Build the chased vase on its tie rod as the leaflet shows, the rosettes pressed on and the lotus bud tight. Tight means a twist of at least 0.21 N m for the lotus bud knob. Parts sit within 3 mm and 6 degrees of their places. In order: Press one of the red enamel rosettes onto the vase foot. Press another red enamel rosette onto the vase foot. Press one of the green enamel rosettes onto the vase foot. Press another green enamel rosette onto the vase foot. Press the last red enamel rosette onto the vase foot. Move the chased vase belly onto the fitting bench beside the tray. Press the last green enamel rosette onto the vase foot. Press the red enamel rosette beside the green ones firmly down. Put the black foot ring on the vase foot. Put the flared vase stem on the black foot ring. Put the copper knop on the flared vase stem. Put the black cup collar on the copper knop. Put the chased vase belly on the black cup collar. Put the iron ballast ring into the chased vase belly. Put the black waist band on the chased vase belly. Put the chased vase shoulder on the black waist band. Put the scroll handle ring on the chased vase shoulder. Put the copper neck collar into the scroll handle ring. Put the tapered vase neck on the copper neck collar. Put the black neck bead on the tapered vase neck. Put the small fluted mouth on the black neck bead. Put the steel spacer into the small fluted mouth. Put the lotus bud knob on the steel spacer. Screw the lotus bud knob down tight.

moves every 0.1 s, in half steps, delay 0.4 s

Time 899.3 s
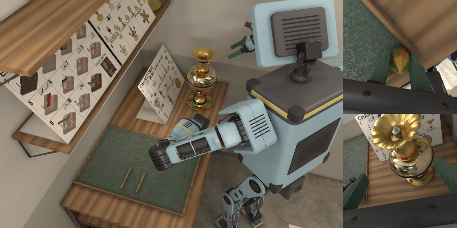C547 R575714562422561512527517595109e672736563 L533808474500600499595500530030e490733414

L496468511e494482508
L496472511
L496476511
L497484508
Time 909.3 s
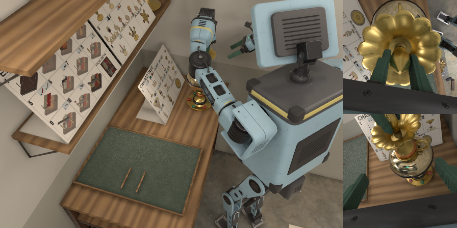C547 R575714562422561512527517595109e672736563 L542721570500600499551500414030e530684495

L502502499500580500500
L502500499500580500500
L502502499500582500500
L502502499500582500500
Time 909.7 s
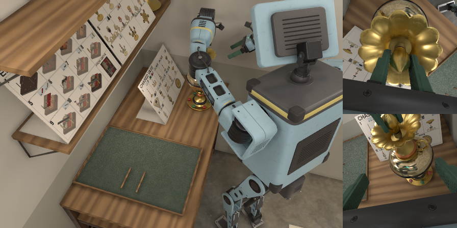C547 R575714562422561512527517595109e672735563 L542722570499600500493500400030e530684496

L502502499500578500500
L502502499502568499500
L502502499502552499500
L502502499500528500500
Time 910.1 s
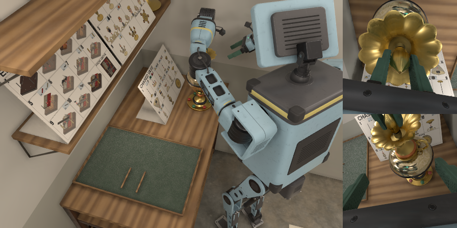C547 R575714562422561512527517595109e672735563 L542722570499600500439500421030e530685496

hold
hold
L502502499500500500504
hold
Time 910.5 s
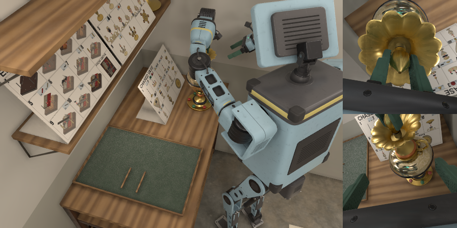C547 R575714562422561512527517595109e672735563 L543722570499600501411500455030e530686496

hold
hold
hold
hold
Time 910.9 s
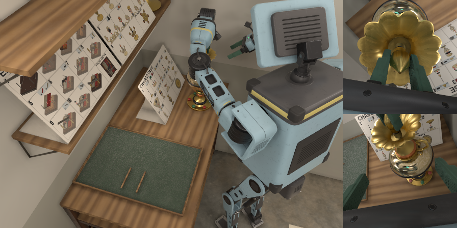C547 R575714562422561512527517595109e672736563 L543722570499600501410500456030e530686496

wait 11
L500500500500500500517
hold
hold
hold
hold
hold
hold
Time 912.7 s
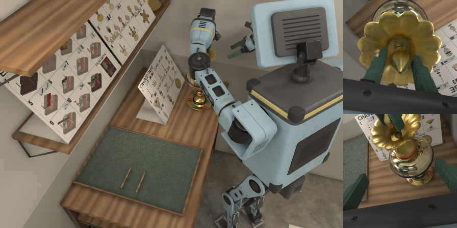C547 R576714562422561512527517595109e672736563 L543722570499600501410500456047e530686496

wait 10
L500500500500492500500
L500500500500470500500
L500500500500448500500
L500500500500440500500
L500500500500438500500
L500500500500438500500
